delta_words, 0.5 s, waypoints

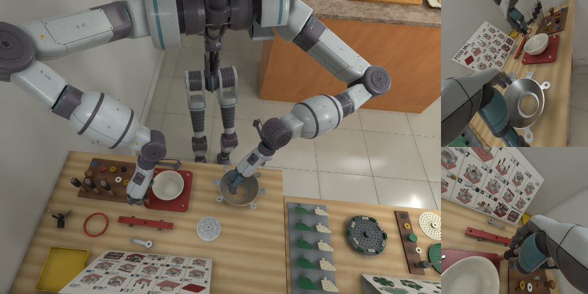R -271 980 347, -14 98 10, -51 2 -86, 21, tips 20 36 153, 34 78 155, 9 77 154. L 142 985 428, 11 99 -3, 76 -6 65, 119, tips 22 28 143, 30 -144 144, 6 -144 146. Base. Camera 1113, 3 87 50, 100 -3 0

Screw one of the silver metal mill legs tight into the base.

R right 1 ccw 1 close 19t503521494i498490497m499491496 L right 1 near 1t500500500i500500499m500500500 B500500500
